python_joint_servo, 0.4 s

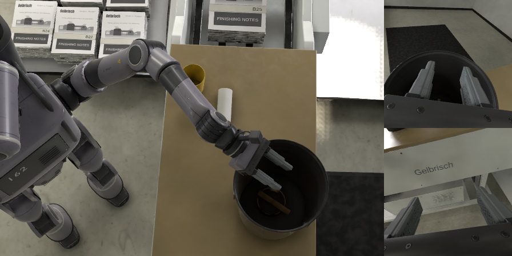R joints -11 43 62 142 -73 92 -12, 296 -323 1161, 65 59 -47, 67 -74 0, 94. L joints -34 145 37 59 -81 43 37, 664 452 1403, 87 28 -40, 30 -95 0, 46. Torso joints 435. Camera 838 98 2827, -27 18 -94, 65 75 -4
right.servo_j([-0.200, 0.743, 1.086, 2.479, -1.283, 1.600, -0.214])
right.gripper.move(0.094)
left.servo_j([-0.599, 2.528, 0.646, 1.021, -1.422, 0.756, 0.637])
left.gripper.move(0.046)
torso.move(0.435)

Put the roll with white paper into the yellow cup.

right.servo_j([-0.200, 0.743, 1.088, 2.480, -1.281, 1.601, -0.213])
left.servo_j([-0.546, 2.493, 0.669, 1.104, -1.517, 0.843, 0.644])
left.gripper.move(0.055)
